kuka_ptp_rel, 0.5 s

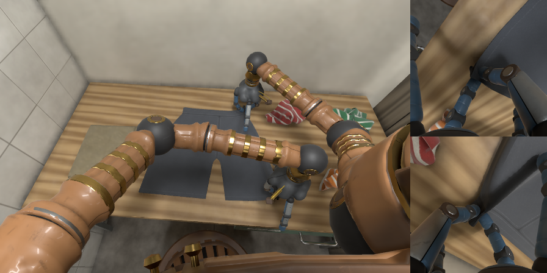R joints 58 53 -81 86 52 -95 -47, 703 -392 870, 0 0 -100, 33 94 0, 2, tips 0 -10 178, 122 0 174, 1 12 178, -121 0 175. L joints -26 63 -92 93 63 -89 9, 260 -352 899, -1 0 -100, 34 94 -1, 0, tips 0 13 178, 123 0 174, -1 -7 178, -124 0 174. Torso joints 431. Base. Head -15 57. Camera 104 -23 1662, 52 -14 -84, -26 -97 0

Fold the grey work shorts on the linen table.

R: PTP_REL {A1 -3.24, A2 1.80, A3 1.79, A4 1.32, A5 1.27, A6 -3.47, A7 3.34}
R: GRIP(0.0)
R: SET_index({index_x -4.5, index_y 0.0, index_z 1.7})
R: SET_ring({ring_x 3.9, ring_y 0.0, ring_z 0.8})
L: PTP_REL {A1 7.47, A2 2.13, A3 1.62, A4 11.12, A5 2.33, A6 -4.40, A7 2.11}
L: GRIP(0.0)
L: SET_index({index_x -5.5, index_y 0.0, index_z 2.3})
L: SET_ring({ring_x 5.5, ring_y 0.0, ring_z 2.4})
SET_torso({t1 1.5})
